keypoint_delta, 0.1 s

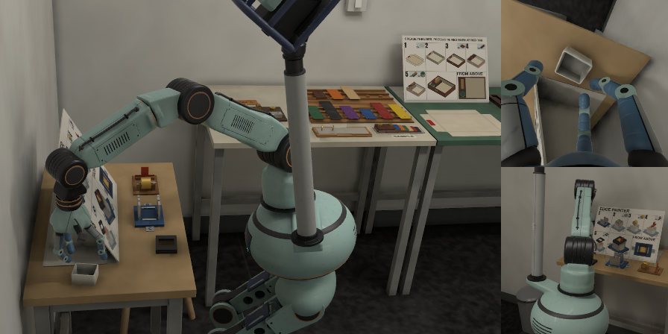R -363 993 1392, 0 100 9, -100 0 0, 57, tips 0 -74 147, 15 8 147, -15 8 147. Base. Camera 1070, 4 46 89, 100 -8 0

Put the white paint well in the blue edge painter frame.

R499503500506501500497501499t500497500i500500500m500500500 B500500500
